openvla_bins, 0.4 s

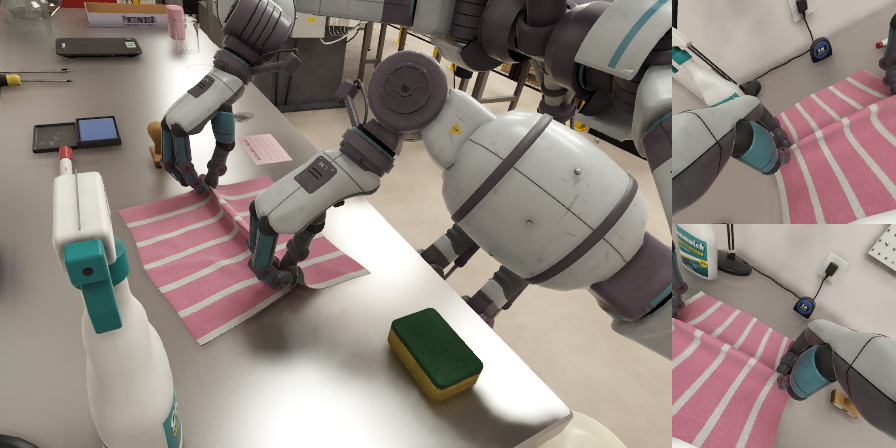R -210 -71 689, -5 86 52, -79 28 -55, 0, tips 22 51 151, 30 70 153, 6 70 153. L -65 52 546, -18 75 64, 79 -28 55, 0, tips 22 -54 151, 30 -72 154, 6 -67 152. Camera 404, 11 -80 -58

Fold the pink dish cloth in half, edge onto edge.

129 124 125 128 128 128 0 128 128 128 128 128 128 128 128 128 128 125 126 128 128 128 0 128 128 128 128 128 128 128 128 128
